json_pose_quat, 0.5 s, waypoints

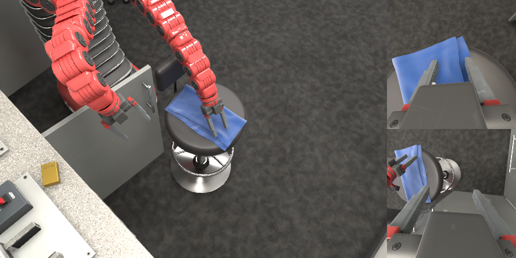R 715 -249 880, 23 28 -93, -12 -94 -31, 80. L 832 50 621, 53 -7 -85, -14 -99 0, 49. Camera 1154 -474 1716, -32 36 -88, 72 69 2
{"right": {"position": [0.715, -0.249, 0.880], "rotation": [0.152, -0.980, 0.076, -0.107], "gripper": 0.080}, "left": {"position": [0.832, 0.050, 0.621], "rotation": [0.018, 0.958, -0.069, 0.277], "gripper": 0.049}}

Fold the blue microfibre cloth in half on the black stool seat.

{"right": {"position": [0.715, -0.249, 0.879]}, "left": {"position": [0.836, 0.051, 0.596], "rotation": [0.005, 0.950, -0.073, 0.303]}}
